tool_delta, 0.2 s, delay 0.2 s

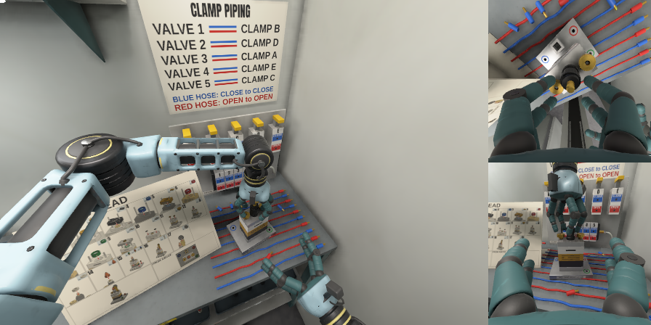R 112 465 204, -51 -7 86, 86 0 51, 112, tips 19 -66 131, 19 66 131, -19 66 131, -19 -66 131. L 29 451 325, 0 100 0, 98 0 -18, 39, tips 19 28 131, 19 -28 131, -19 -28 131, -19 27 131. Base. Camera 1476, 0 62 78, 100 0 0

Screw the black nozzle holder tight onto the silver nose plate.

R500500500500500500500t500500500i500500500m500500500r500500500 L509517499500500380499t500500500i500500500m500500499r500500499 B500500500
